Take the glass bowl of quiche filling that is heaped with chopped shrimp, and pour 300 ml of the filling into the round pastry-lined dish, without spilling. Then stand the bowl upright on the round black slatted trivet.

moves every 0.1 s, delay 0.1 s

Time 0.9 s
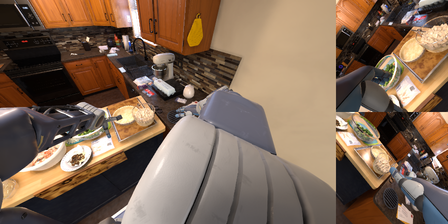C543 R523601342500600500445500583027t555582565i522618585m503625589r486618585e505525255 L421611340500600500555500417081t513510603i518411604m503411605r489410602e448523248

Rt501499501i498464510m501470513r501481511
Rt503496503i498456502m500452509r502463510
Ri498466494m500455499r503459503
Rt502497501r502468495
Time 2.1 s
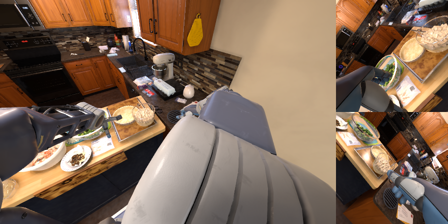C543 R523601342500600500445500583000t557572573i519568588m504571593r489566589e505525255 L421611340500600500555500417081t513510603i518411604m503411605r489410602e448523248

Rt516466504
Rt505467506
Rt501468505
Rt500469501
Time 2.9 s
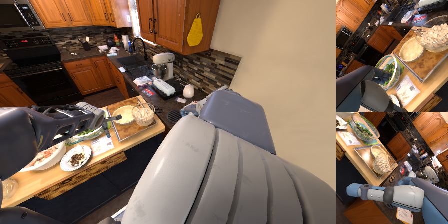C543 R523601342500600500445500583059t576498583i519568588m504571593r489566589e505525255 L421611340500600500555500417081t513510603i518411604m503411605r489410602e448523248

Rt487491504
Rt486495507
R500499498t483495507
Rt479496508
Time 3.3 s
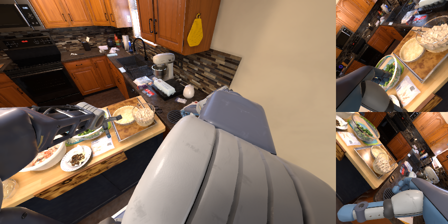C543 R523601342500600500445500583075t561482588i519568588m504571593r489566589e505525255 L421611340500600500555500417081t513510603i518411604m503411605r489410602e448523248

R501499498t481497506
Rt481498504
Rt482498503
R499500500501500501500t481499502
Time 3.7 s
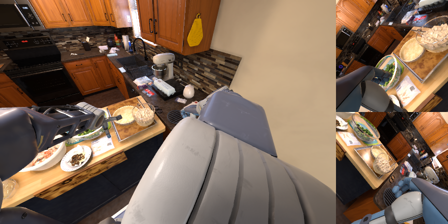C543 R523601342500600500445500583077t538479597i519568588m504571593r489566589e505525255 L421611340500600500555500417081t513510603i518411604m503411605r489410602e448523248

R494501506503498503500t481500501
R488502513505497505500
R482504521507495508500
R478506526509494511500
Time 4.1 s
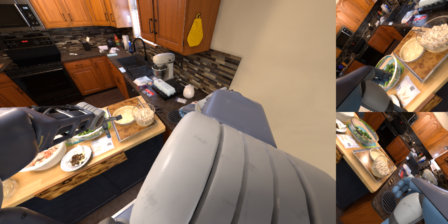C543 R520601345496600504443495582077t516479599i519568588m504571593r489566589e507525257 L421611340500600500555500417081t513510603i518411604m503411605r489410602e448523248

R475508529510493512500
R474510530511493513500
R474511531511493513500
R475512531511493513500
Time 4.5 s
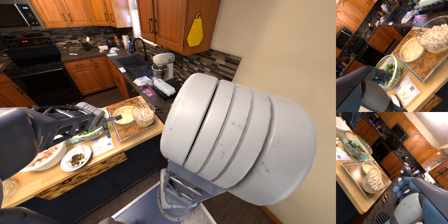C543 R509605359478596516438473573078t514479599i519568588m504571593r489566589e511523272 L421611340500600500555500417081t513510603i518411604m503411605r489410602e448523248

R474514531512493513500
R474516531512494512500
R474519530511494512500
R474521530511493513500
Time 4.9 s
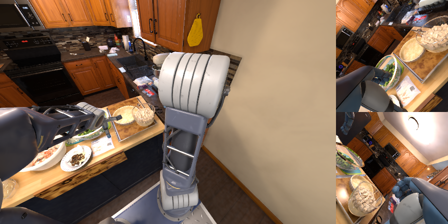C543 R497611373459587528438450561078t514479599i519568588m504571593r489566589e508525298 L421611340500600500555500417081t513510603i518411604m503411605r489410602e448523248

R474523531511493513500
R474525531511493513500e498535564
R474527531511493513500
R475528530511493513500
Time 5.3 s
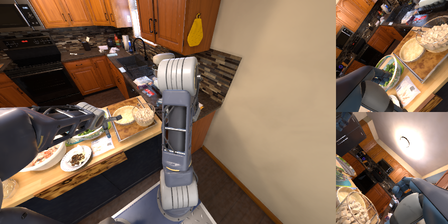C543 R485621387440572536443431544078t514479599i519568588m504571593r489566589e506537327 L421611340500600500555500417081t513510603i518411604m503411605r489410602e448523248

R474528530511494512500
R476527528510494511500
R481522522508495509500
R487516516506497507500
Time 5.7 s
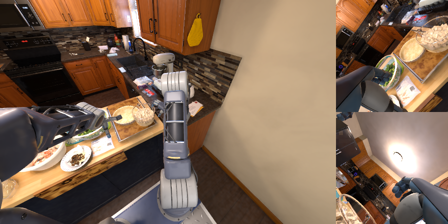C543 R473633401425554539453416527078t514479599i519568588m504571593r489566589e505557349 L421611339500600500555500417081t513510603i518411604m503411605r489410602e448523248

R493508507
R498502501501500501500
hold
hold
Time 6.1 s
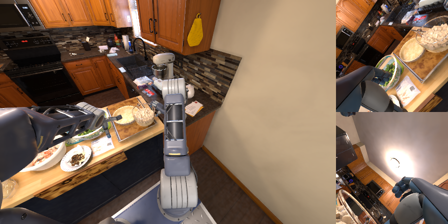C543 R470637406421547539458412521078t514479599i519568588m504571593r489566589e505565354 L421611339500600500555500417081t513510603i518411604m503411605r489410602e448523248

R498512500
R496526502
R495533502
R495533502
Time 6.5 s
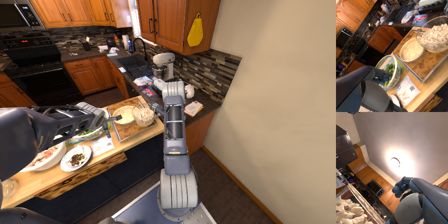C543 R468645407421547539458412521078t514479599i519568588m504571593r489566589e505570357 L421611340500600500555500417081t513510603i518411604m503411605r489410602e448523248

R495529501
R496524501
R499519500
R501516498
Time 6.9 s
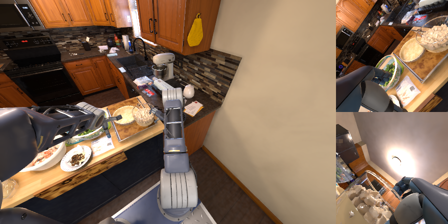C543 R466657408421547539458412521078t514479599i519568588m504571593r489566589e504581362 L421611339500600500555500417081t513510603i518411604m503411605r489410602e448523248

R503511497
R504506497
R504502498
hold
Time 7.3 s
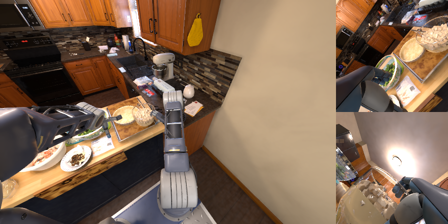C543 R467662407421547539458412521078t514479599i519568588m504571593r489566589e505586364 L421611339500600500555500417081t513510603i518411604m503411605r489410602e448523248

hold
hold
hold
hold
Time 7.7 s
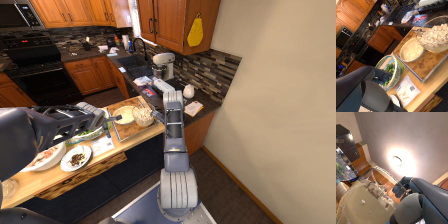C543 R468662407421547539458412521078t514479599i519568588m504571593r489567589e505586364 L421611339500600500555500417081t513510603i518411604m503411605r489410602e448523248

hold
hold
hold
hold
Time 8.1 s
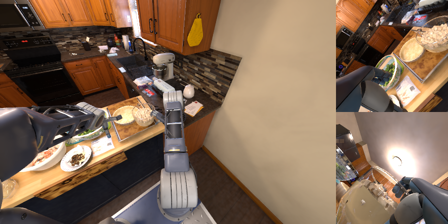C543 R468662407421547539458412521078t514479599i519568588m504571593r489567589e505586364 L421611339500600500555500417081t513510603i518411604m503411605r489410602e448523248

hold
hold
hold
hold
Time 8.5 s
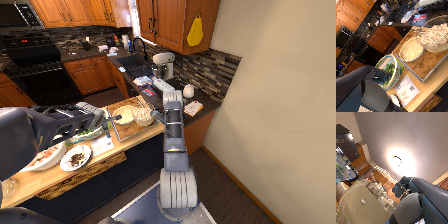C543 R468662407421547539458412520078t514479599i519568588m504571593r489567589e505586364 L421611339500600500555500417081t513510603i518411604m503411605r489410602e448523248

Rt500497499
Rt500503502
Rt499512505
Rt498520505
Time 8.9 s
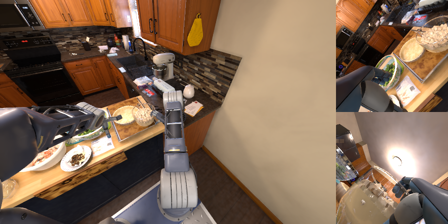C543 R468662407421547539458412520076t514481600i519568588m504571593r489567589e505586364 L421611339500600500555500417081t513510603i518411604m503411605r489410602e448523248

Rt498527505
Rt499537503
Rt501535499
Rt502531497
